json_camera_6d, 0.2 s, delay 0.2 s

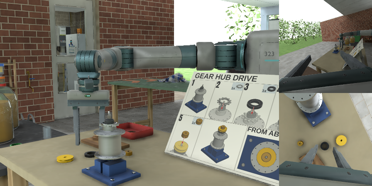R -162 157 1051, 0 99 12, -100 0 -2, 66. L 550 -42 534, -97 9 21, 20 -16 97, 128. Base. Camera 333, -1 -99 -12
{"right": {"position": [-0.162, 0.157, 1.051], "rotation": [0.017, 0.116, -0.993, -1.000, 0.003, -0.017], "gripper": 0.066}, "left": {"position": [0.550, -0.042, 0.534], "rotation": [-0.121, -0.983, -0.136, 0.199, -0.159, 0.967], "gripper": 0.128}, "base": [0.000, 0.000, 0.000]}

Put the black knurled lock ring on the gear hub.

{"right": {"position": [-0.161, 0.163, 1.053], "rotation": [0.076, 0.125, -0.989, -0.997, 0.023, -0.074], "gripper": 0.066}, "left": {"position": [0.550, -0.042, 0.534], "rotation": [-0.120, -0.983, -0.136, 0.199, -0.158, 0.967], "gripper": 0.128}, "base": [0.000, 0.000, 0.000]}
